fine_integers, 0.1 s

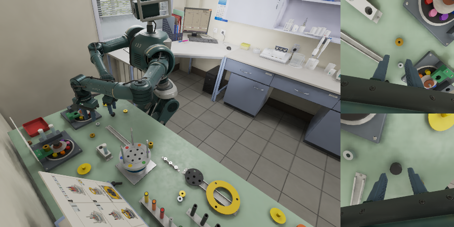R 332 152 54, -1 0 -100, -51 -86 0, 46. L 458 284 130, 1 0 -100, 76 -65 1, 35. Base. Camera 387 1051 739, -36 -69 -63, -91 41 7
33185,15176,5361,-30287,8316,116,4592,45812,28440,12950,28528,13048,154,3495,0,0,0

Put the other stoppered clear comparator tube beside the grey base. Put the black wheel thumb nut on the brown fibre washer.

33304,15278,5279,-30239,8305,82,4592,44238,34667,13050,28572,13064,127,3496,-3,23,3
